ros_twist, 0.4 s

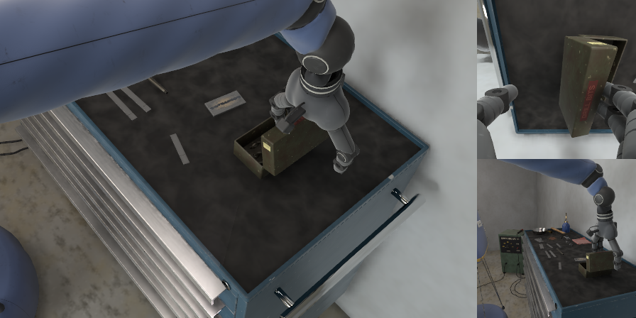R 749 -705 118, 21 5 -98, 0 100 5, 113, tips 0 -68 177, 15 66 178, -15 67 178. Camera 254 -1016 826, 42 41 -81, 75 -66 5

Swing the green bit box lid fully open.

twist: {linear: {x: 0.001, y: -0.057, z: 0.014}, angular: {x: 0.00, y: 0.00, z: 0.00}}
gripper: {position: 0.112}
thumb: {thumb_x: 0.000, thumb_y: 0.000, thumb_z: 0.000}
index: {index_x: 0.000, index_y: 0.000, index_z: 0.000}
middle: {middle_x: 0.000, middle_y: 0.000, middle_z: 0.000}
